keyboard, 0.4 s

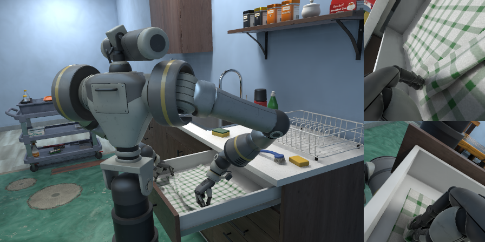R 57 622 977, 4 98 -17, -97 0 -23, 0, tips 12 30 105, 20 39 104, 5 38 105, -8 36 47, -18 35 43. L -132 646 1320, -10 97 20, -85 2 -53, 81, tips 14 15 101, 20 -90 104, 5 -90 105, -8 -34 56, -18 -33 50. Camera 1425, -1 25 97, 100 6 0

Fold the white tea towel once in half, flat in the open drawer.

L> a1 s1 thumb -1 -3 0
